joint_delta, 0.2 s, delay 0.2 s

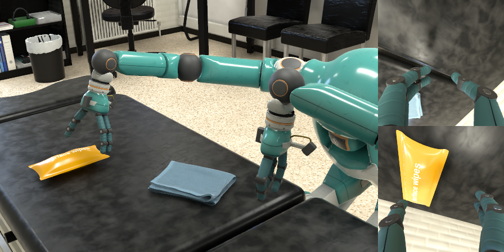R joints 121 78 -56 56 83 -84 -106, 754 -450 110, 38 3 -93, -36 93 -12, 126, tips 0 -75 145, 12 74 146, -12 74 146. L joints 137 63 -65 102 -85 100 96, 582 111 142, 17 -4 -98, 89 43 14, 39, tips 0 29 146, 12 -27 147, -12 -27 147. Torso joints 125. Camera 1220 749 693, -52 -75 -40, -81 58 -4

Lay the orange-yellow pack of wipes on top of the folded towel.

R476497529405502562613500t500501500i500500500m500500500 L492549515526507502479501i500500500m500500500
